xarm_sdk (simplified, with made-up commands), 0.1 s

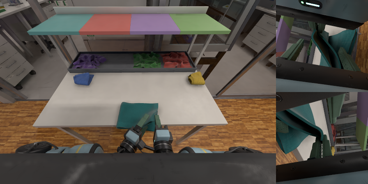R 371 -91 886, 97 0 -24, 24 0 97, 4. L 357 -38 868, 82 -55 -15, -17 0 -98, 90. Base. Head 0 52. Camera 175 0 1338, 62 0 -78, 0 -100 0
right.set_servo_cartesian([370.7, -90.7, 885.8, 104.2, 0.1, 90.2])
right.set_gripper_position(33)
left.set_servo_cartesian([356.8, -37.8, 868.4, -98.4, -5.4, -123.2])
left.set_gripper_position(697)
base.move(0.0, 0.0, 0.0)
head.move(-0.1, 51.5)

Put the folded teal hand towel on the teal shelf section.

right.set_servo_cartesian([370.7, -90.7, 885.9, 104.2, 0.2, 90.2])
right.set_gripper_position(0)
left.set_servo_cartesian([360.9, -37.4, 869.0, -98.5, -5.4, -123.2])
head.move(0.0, 51.4)
